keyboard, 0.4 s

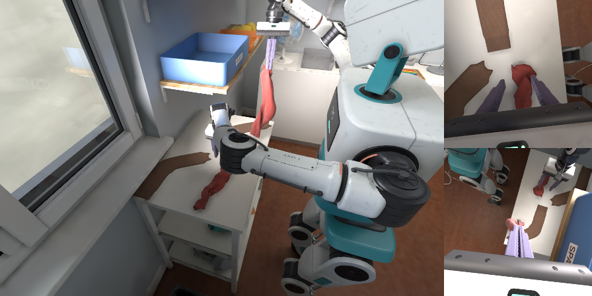R 194 367 943, -4 97 -24, -98 0 19, 2. L -5 681 714, 6 99 13, 93 0 -36, 68. Base. Camera 1545, -2 66 75, 100 2 0

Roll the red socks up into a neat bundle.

R> r20 s1 k8 j2 z3 L> d16 f40 w31 z5
